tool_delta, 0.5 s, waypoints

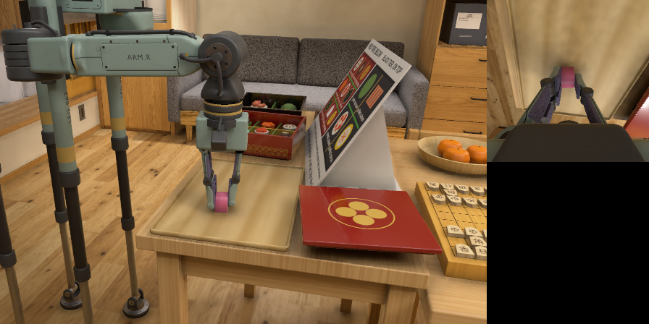R -30 342 702, 0 100 0, 100 0 -4, 22. Base. Camera 1133, 1 37 93, 100 -2 0

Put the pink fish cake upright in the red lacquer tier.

R514500435500500500499 B500500500
